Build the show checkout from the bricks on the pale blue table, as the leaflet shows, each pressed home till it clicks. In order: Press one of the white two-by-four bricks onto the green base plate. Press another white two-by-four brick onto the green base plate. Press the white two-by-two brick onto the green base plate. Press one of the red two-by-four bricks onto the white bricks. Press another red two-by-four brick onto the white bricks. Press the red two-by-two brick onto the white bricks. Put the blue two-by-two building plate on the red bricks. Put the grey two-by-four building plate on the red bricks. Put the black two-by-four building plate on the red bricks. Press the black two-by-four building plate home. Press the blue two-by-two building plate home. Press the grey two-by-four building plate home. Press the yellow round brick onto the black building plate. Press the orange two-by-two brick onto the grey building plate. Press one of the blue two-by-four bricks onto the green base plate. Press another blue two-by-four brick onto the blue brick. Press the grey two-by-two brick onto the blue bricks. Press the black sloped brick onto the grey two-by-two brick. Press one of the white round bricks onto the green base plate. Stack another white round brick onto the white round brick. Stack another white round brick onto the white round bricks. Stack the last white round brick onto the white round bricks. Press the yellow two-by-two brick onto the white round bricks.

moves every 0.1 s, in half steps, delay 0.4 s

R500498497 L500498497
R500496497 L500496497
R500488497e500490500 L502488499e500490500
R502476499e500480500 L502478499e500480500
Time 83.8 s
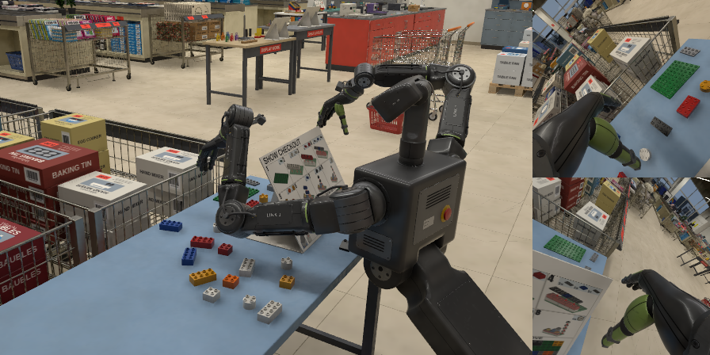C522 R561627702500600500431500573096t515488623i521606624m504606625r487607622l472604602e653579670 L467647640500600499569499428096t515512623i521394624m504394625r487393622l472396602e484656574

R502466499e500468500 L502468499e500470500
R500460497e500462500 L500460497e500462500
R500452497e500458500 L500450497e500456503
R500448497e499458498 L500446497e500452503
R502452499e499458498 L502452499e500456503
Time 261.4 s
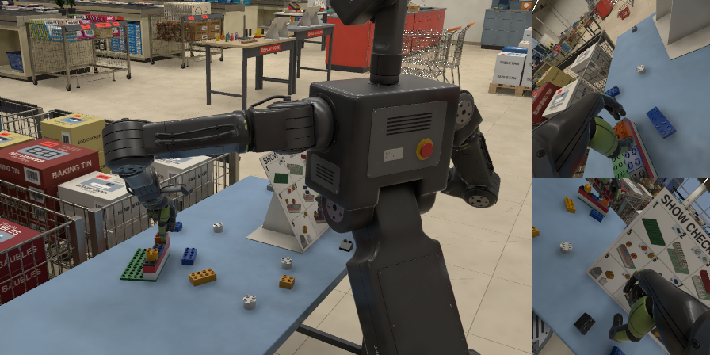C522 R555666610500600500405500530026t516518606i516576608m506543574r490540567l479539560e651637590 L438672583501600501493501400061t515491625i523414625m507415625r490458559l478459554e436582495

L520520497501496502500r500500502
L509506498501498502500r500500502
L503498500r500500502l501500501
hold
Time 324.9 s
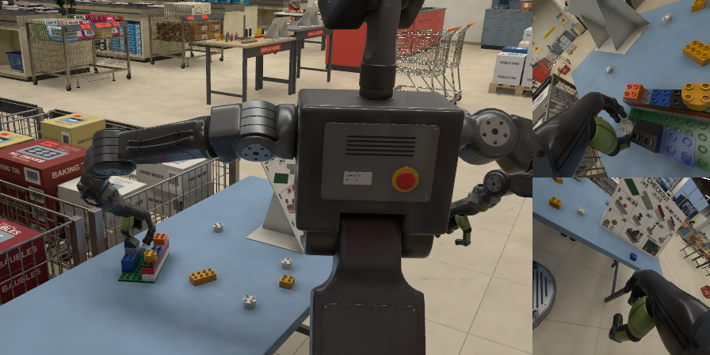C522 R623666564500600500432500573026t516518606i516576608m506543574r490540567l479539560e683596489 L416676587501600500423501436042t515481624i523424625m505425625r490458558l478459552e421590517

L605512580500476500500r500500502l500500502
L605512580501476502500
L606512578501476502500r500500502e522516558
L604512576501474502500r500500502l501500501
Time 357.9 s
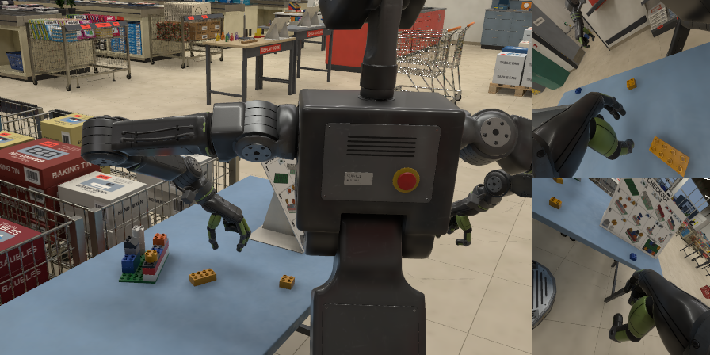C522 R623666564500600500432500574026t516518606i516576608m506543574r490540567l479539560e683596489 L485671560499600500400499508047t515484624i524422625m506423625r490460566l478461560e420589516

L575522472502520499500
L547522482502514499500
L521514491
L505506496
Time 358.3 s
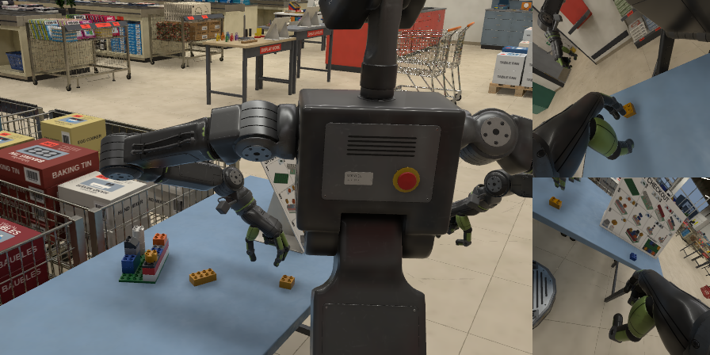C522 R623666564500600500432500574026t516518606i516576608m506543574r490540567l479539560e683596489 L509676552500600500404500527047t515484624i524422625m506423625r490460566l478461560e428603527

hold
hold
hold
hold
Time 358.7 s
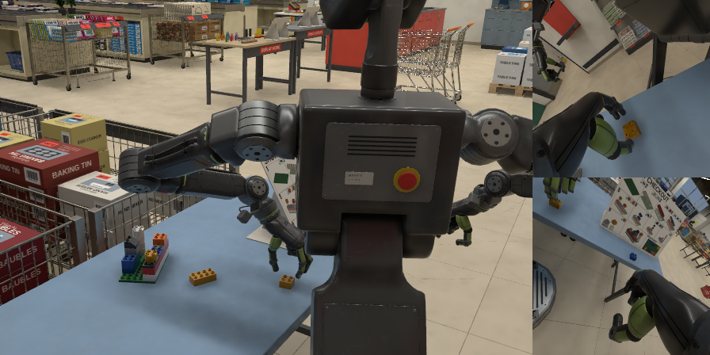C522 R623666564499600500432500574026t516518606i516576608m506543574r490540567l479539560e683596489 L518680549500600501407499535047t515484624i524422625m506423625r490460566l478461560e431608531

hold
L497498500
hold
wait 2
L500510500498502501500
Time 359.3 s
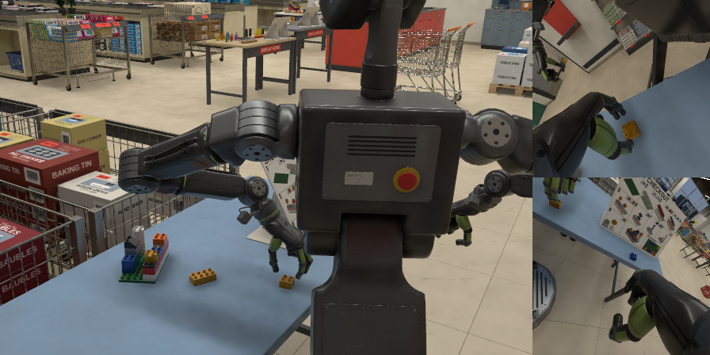C522 R623666564499600500432500574026t516518606i516576608m506543574r490540567l479539560e683596489 L518680549500600501406500535047t515484624i524422625m506423625r490460566l478461560e431608530

L501522502
L503528500
L502524499
L499514498
hold
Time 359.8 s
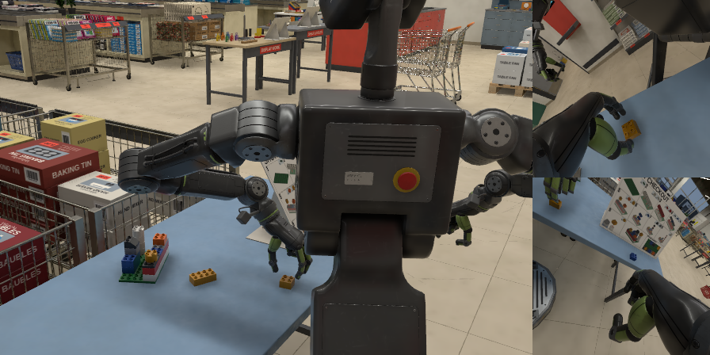C522 R623666564500600500432500574026t516518606i516576608m506543574r490540567l479539560e683596489 L518682549499600500407499536047t515484624i524422625m506423625r490460566l478461560e432609531

hold
hold
L500500500t500488500i500512500m500512500
L500502500
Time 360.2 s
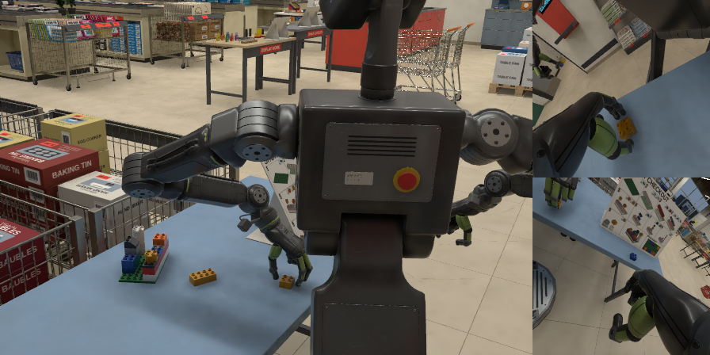C522 R623666564499600500432500573026t516518606i516576608m506543574r490540567l479539560e683596489 L518686549499600500407499536047t515484624i524422625m506423625r490460566l478461560e433611531

Lt500489500i500513500m500512500
Lt500497501i500503500m500501500
L500500500t501491498i499505498m500504498r500500499l501500499
L498496501t502479493i498510496m500509495r500500497l501500497
L496472501t503470489i498514495m499514494
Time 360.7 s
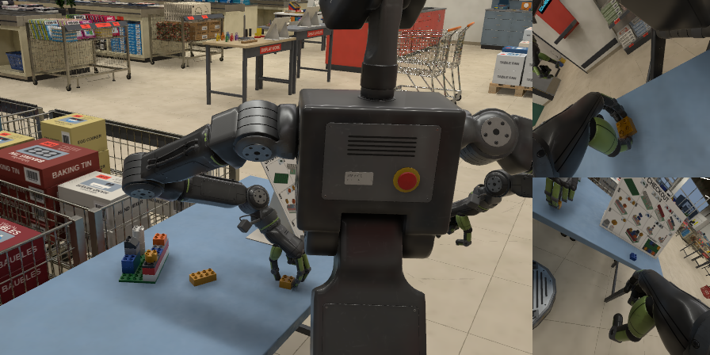C522 R623666564499600500432500574026t516518606i516576608m506543574r490540567l479539560e683596489 L518686549499600500407499536029t515476625i524432626m506432626r490460566l478461560e433611531

L485448504500498500500t503472490r500500497l501500497
L445448517500480500500t503471490i498516496m499514495r500500497l501499497
L404460533500458500500
L384468539500444500500r500500497l500500498
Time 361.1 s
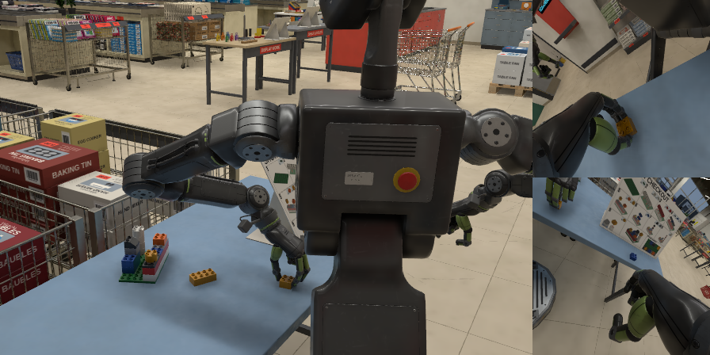C522 R623666564499600500432500574026t516518606i516576608m506543574r490540567l479539560e683596489 L518686549499600500407499536027t515475624i524433625m507433625r490460564l479461558e433610531

L379470540500440500500l500500498
L379470540500438500500r500499497l500500498
L382470543500438500500
L383472542500438500500
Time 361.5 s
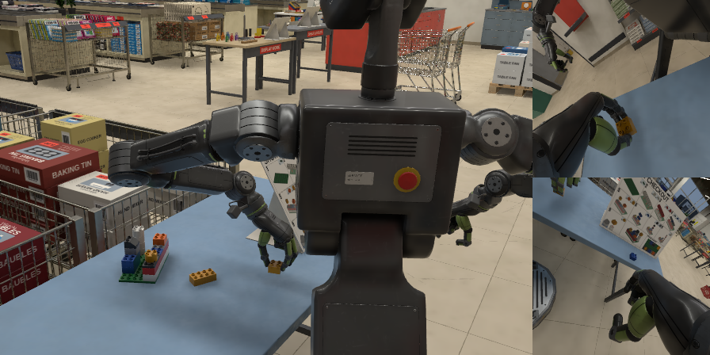C522 R623666564499600500432500573026t516518606i516576608m506543574r490540567l479539560e683596489 L504676554499600500401499517026t515474624i524434626m506434625r490460561l479460554e423595520

L382470541500438500500r500499499l500499499
L382470541500438500500
L383470542501440502500
L385472544501440502500t502471489r499499499l500499499
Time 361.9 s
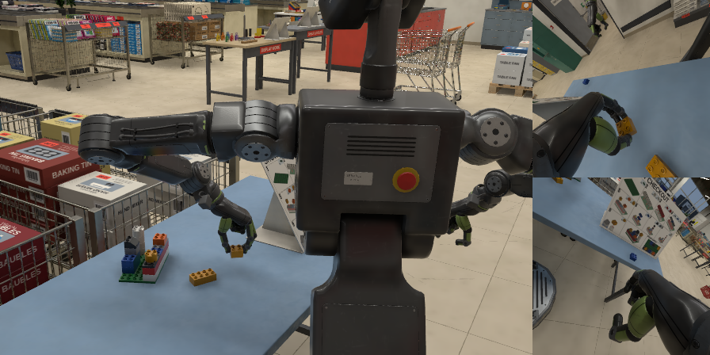C522 R623666564500600500432500574026t516518606i516576608m506543574r490540567l479539560e683596489 L479669564500600500404500471026t515474624i524434626m506434625r490459558l479460552e418578507

L385474544500438500500e501480479
L382474543500438500500e501492484
L382476541500440503500e501492494
L388482538500442503500
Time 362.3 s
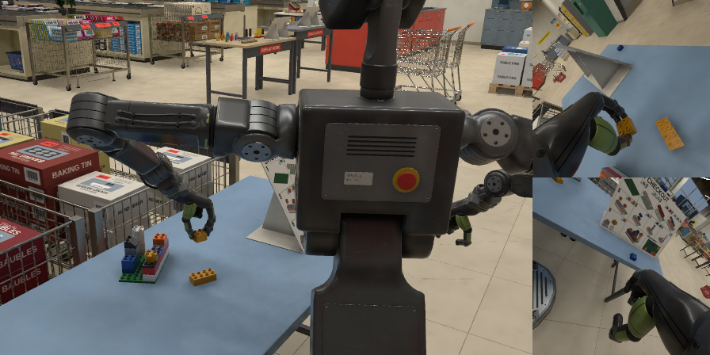C522 R623666564500600500432500574026t516518606i516576608m506543574r490540567l479539560e683596489 L453663573499600500427499432026t515474624i524434626m506434625r490459557l479459551e418568500

L400494534501446502500
L436516525501458502500
L469534512500470500500
L491528505500484500500
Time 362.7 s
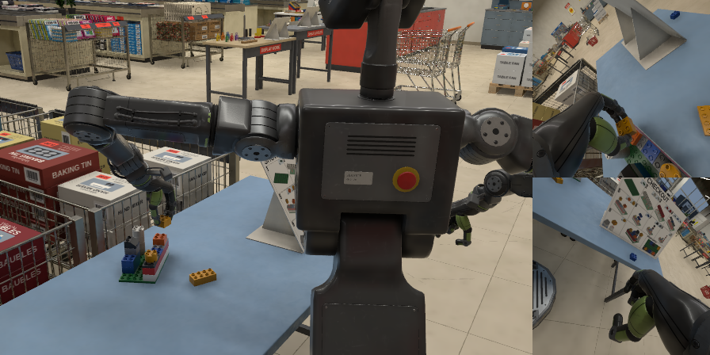C522 R623666564500600500432500573026t516518606i516576608m506543574r490540567l479539560e683596489 L427658582500600499465499406026t515474624i524434626m506433625r490458556l478458551e418567498

hold
L502498499500500503500
hold
hold
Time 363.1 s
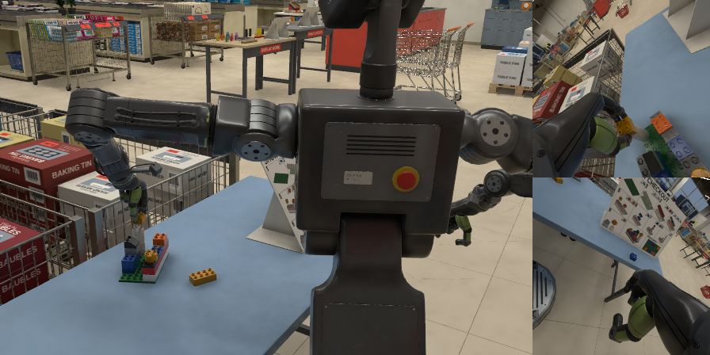C522 R623666564500600500432500574026t516518606i516576608m506543574r490540567l479539560e683596489 L414662586501600499493499400026t515474624i524434626m506433625r490458556l478458551e418570502

hold
hold
L503500498
L504498499
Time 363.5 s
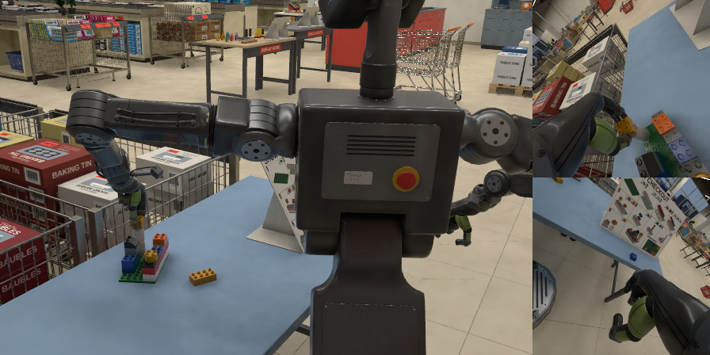C522 R623666564500600500432500574026t516518606i516576608m506543574r490540567l479539560e683596489 L414663587500600499494499400026t515474624i524434626m506433625r490458556l478458551e418570502

L504498499
hold
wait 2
L499500498502500496500
L499500498505498494500
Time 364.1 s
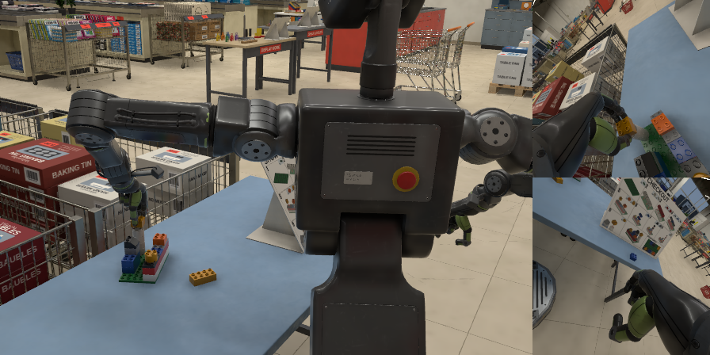C522 R623666564500600500432500574026t516518606i516576608m506543574r490540567l479539560e683596489 L415663586500600499494499400026t515474624i524434626m506433625r490458556l478458551e418570502

L499502498
hold
hold
hold
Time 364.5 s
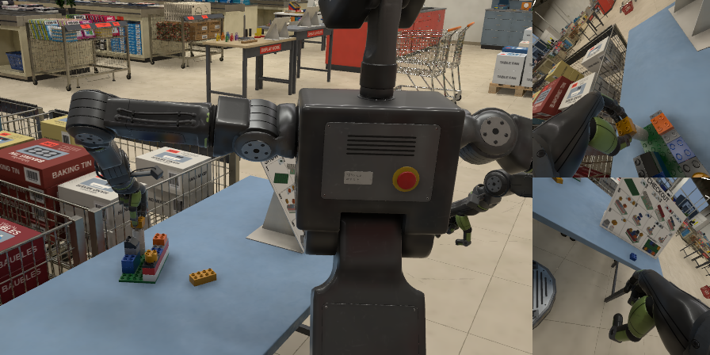C522 R623666564500600500432500573026t516518606i516576608m506543574r490540567l479539560e683596489 L415663586502600501494501400026t515474624i524434626m506433625r490458556l478458551e418570501

L502502499
L500506500500502500500
L500506500
L502504499
L503506498
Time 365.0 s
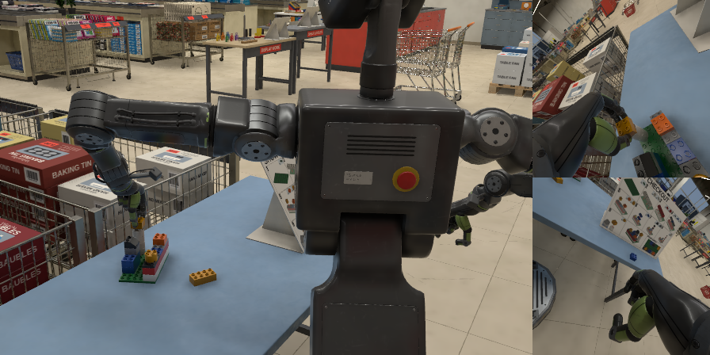C522 R623666564500600500432500574026t516518606i516576608m506543574r490540567l479539560e683596489 L415664586502600501495501400026t515474624i524434626m506433625r490458556l478458551e418570502

L503508498
hold
hold
L502512496
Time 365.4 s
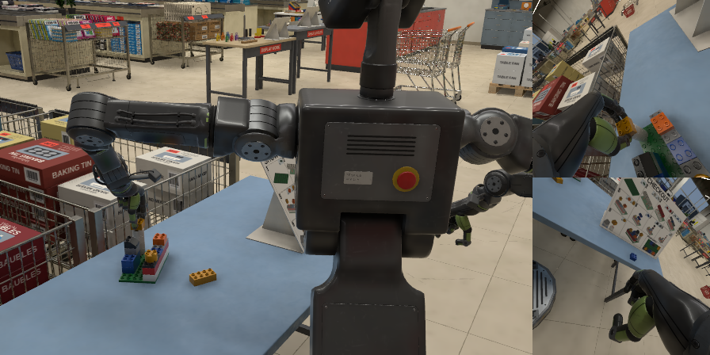C522 R623666564500600500432500573026t516518606i516576608m506543574r490540567l479539560e683596489 L414665586502600502494502400026t515474624i524434626m506433625r490458556l478458551e418571502

L502518496
L502522496
L502520496
L502520493t504472490i498516494r500499499
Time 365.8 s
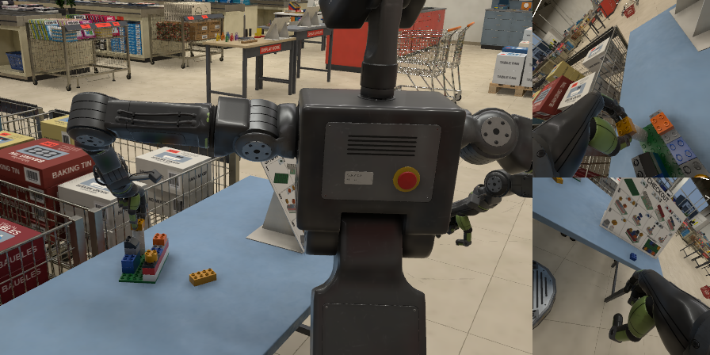C522 R623666564500600500432500574026t516518606i516576608m506543574r490540567l479539560e683596489 L414665586502600502494502400026t515474624i524433626m506433625r490458556l478458551e418571502

hold
L502510496
L502500499
L503500500
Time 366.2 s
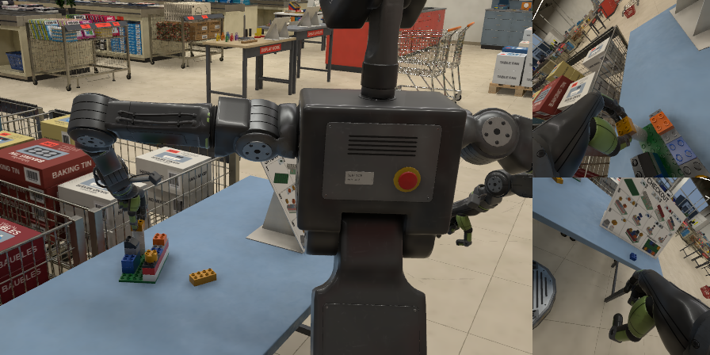C522 R623666564499600500432500574026t516518606i516576608m506543574r490540567l479539560e683596489 L414666586502600503494503400026t515474624i524434626m506433625r490458556l478458551e418572502

L502500499
hold
hold
L503496500t502478494i498512497m500510497
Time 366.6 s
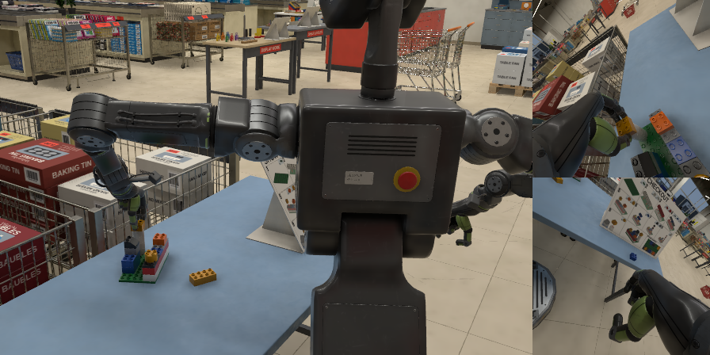C522 R623666564500600500432500574026t516518606i516576608m506543574r490540567l479539560e683596489 L414666586502600501494502400026t515474624i524434625m506434625r490457556l478458551e418572502

L503494500t501492498i499504499m500504499
L502492499t500501500i500499500m500499500
L499486498t500503500i500497500m500497500
L492472499t500504500i500495500m500495500
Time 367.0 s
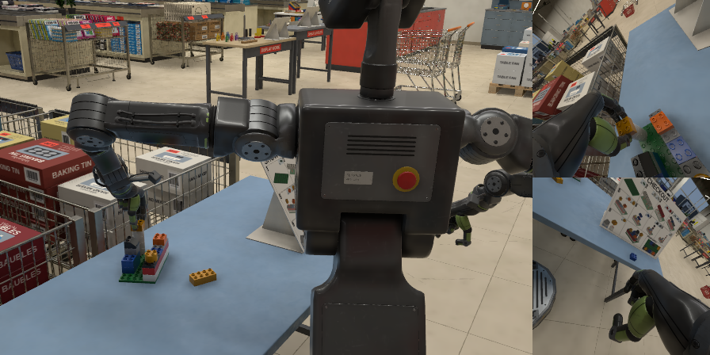C522 R623666564500600500432500574026t516518606i516576608m506543574r490540567l479539560e683596489 L414666586502600501494501400026t515474624i524434625m506434625r490457556l478458551e418571502

L480456497t500509500i500490500m500490500r500502504l500501504
L452446494t500507500i500492500m500492500r500501504l500501503
L430442491498500501500t500504500r500502507l501502505
L414438490500500503500i500499500l500500503
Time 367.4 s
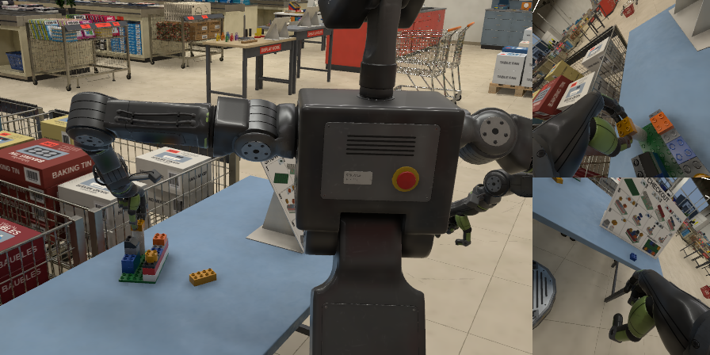C522 R623666564500600500432500573026t516518606i516576608m506543574r490540567l479539560e683596489 L414664586502600501494501400031t515477624i524431625m506431625r490457556l478458551e418570501

L413438489500500503500r500500504l500500503
L417440488r500500502l500500503
L431448490498500501500r500500502l500500502
L447458493l501500501
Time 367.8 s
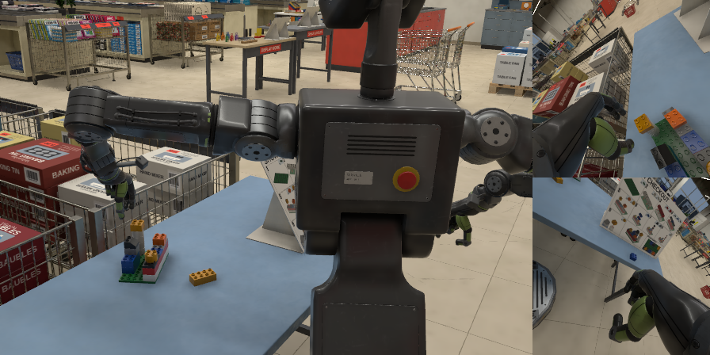C522 R623666564500600500432500573026t516518606i516576608m506543574r490540567l479539560e683596489 L403653585502600501494501400047t515484624i524422625m506422625r490459562l478460555e418567498

L464470495498500501500r500500501l501500501
L480484497r500500501
L494494499l500501501
hold
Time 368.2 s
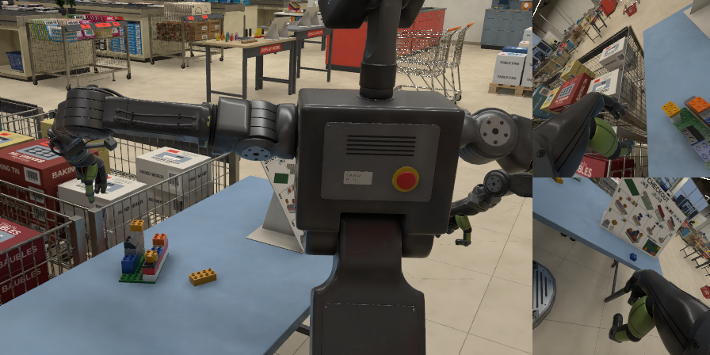C522 R623666564500600500432500574026t516518606i516576608m506543574r490540567l479539560e683596489 L386641583501600500494500400047t515484624i524422626m506422625r490460565l478460558e418568498

hold
hold
hold
hold
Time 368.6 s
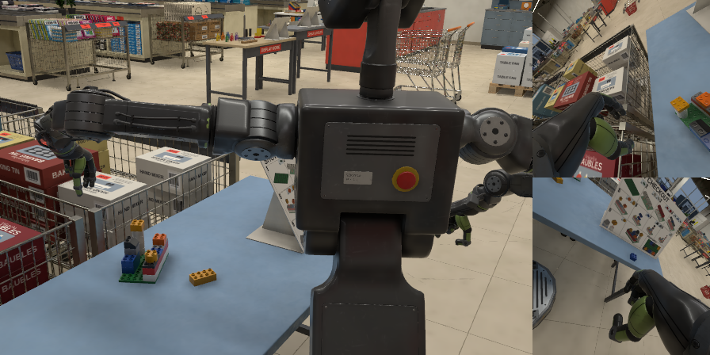C522 R623666564500600500432500574026t516518606i516576608m506543574r490540567l479539560e683596489 L382639582500600500494500400047t515484624i524422626m506422625r490460566l479461559e418568499

hold
hold
hold
hold
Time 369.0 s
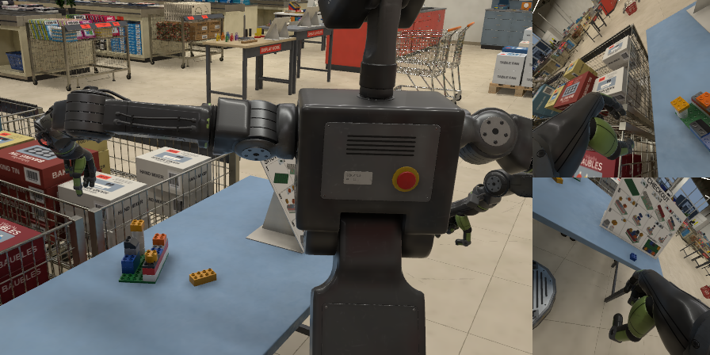C522 R623666564500600500432500574026t516518606i516576608m506543574r490540567l479539560e683596489 L382639582500600500494500400047t515484624i524422626m506422625r490460566l478461560e418568499

hold
hold
hold
hold
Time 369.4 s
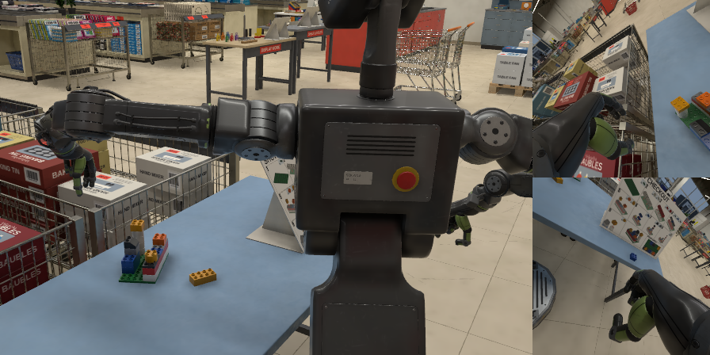C522 R623666564500600500432500574026t516518606i516576608m506543574r490540567l479539560e683596489 L382639582500600500494500400047t515484624i524422626m506422625r490460566l478461560e418568499

done
